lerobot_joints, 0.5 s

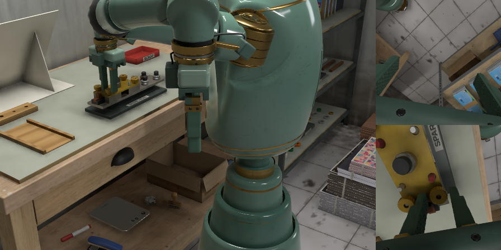R joints 81 22 -74 103 -149 129 162, 443 -60 103, 0 0 -100, -77 64 0, 33. L joints 112 15 67 111 24 128 3, 184 577 276, 0 0 -100, 0 100 0, 110. Torso joints 330. Base. Camera 181 1317 638, 2 -90 -43, -100 -1 -1
{"right_j1.pos": 81.2, "right_j2.pos": 21.7, "right_j3.pos": -73.9, "right_j4.pos": 103.2, "right_j5.pos": -148.7, "right_j6.pos": 128.6, "right_j7.pos": 161.6, "right_grip.pos": 30, "left_j1.pos": 111.9, "left_j2.pos": 15.1, "left_j3.pos": 67.1, "left_j4.pos": 111.0, "left_j5.pos": 24.1, "left_j6.pos": 127.6, "left_j7.pos": 3.4, "left_grip.pos": 100, "t1.pos": 330.1, "forward.pos": 0.0, "left.pos": 0.0, "turn_left.pos": 0.0}

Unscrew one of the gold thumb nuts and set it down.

{"right_j1.pos": 81.1, "right_j2.pos": 21.8, "right_j3.pos": -73.9, "right_j4.pos": 103.3, "right_j5.pos": -148.6, "right_j6.pos": 128.7, "right_j7.pos": 161.8, "right_grip.pos": 8, "left_j1.pos": 111.9, "left_j2.pos": 15.0, "left_j3.pos": 67.1, "left_j4.pos": 111.0, "left_j5.pos": 24.1, "left_j6.pos": 127.6, "left_j7.pos": 3.4, "left_grip.pos": 100, "t1.pos": 330.1, "forward.pos": 0.1, "left.pos": 0.0, "turn_left.pos": 0.0}
